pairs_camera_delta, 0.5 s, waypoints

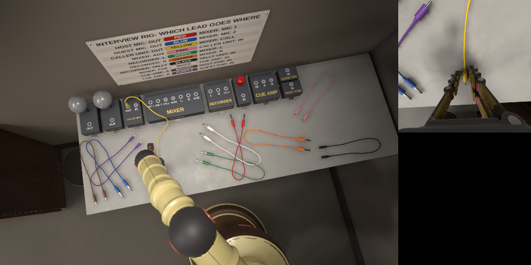R -183 179 1264, 2 28 96, 99 -16 3, 24. Base. Camera 1294, -1 -21 -98

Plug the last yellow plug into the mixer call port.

position x=+0 y=+0 z=+2 rotation rx=-0.2 ry=-0.1 rz=+0.0 grip=-24 | base forward=+0 left=+0 turn_left=+0.0
